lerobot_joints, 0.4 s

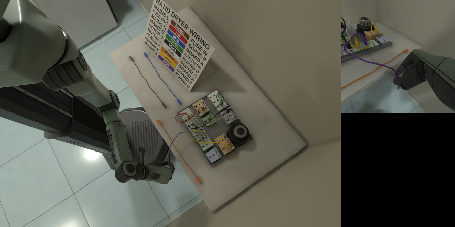R joints 75 -10 113 40 -87 -29, 321 -271 894, 22 36 -91, 83 -56 -2, 0, tips 18 44 148, 22 68 150, 8 53 76, -14 51 68. Torso joints 750. Base. Camera 416 -348 2045, -5 28 -96, 99 -9 -8
{"j1.pos": 75.2, "j2.pos": -9.7, "j3.pos": 112.5, "j4.pos": 39.7, "j5.pos": -87.1, "j6.pos": -28.7, "grip.pos": 0, "thumb_x.pos": 18.0, "thumb_y.pos": 44.1, "thumb_z.pos": 148.0, "index_x.pos": 21.7, "index_y.pos": 67.8, "index_z.pos": 150.2, "middle_x.pos": 8.2, "middle_y.pos": 53.2, "middle_z.pos": 76.2, "ring_x.pos": -13.5, "ring_y.pos": 50.7, "ring_z.pos": 67.7, "t1.pos": 750.1, "forward.pos": 0.0, "left.pos": 0.0, "turn_left.pos": 0.0}

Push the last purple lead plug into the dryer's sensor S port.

{"j1.pos": 65.2, "j2.pos": 0.7, "j3.pos": 109.3, "j4.pos": 42.9, "j5.pos": -88.3, "j6.pos": -14.2, "grip.pos": 0, "thumb_x.pos": 25.1, "thumb_y.pos": 76.7, "thumb_z.pos": 133.9, "index_x.pos": 28.0, "index_y.pos": 36.7, "index_z.pos": 135.0, "middle_x.pos": 8.1, "middle_y.pos": 52.7, "middle_z.pos": 76.5, "ring_x.pos": -13.5, "ring_y.pos": 50.6, "ring_z.pos": 67.9, "t1.pos": 750.0, "forward.pos": 0.0, "left.pos": 0.0, "turn_left.pos": 0.0}
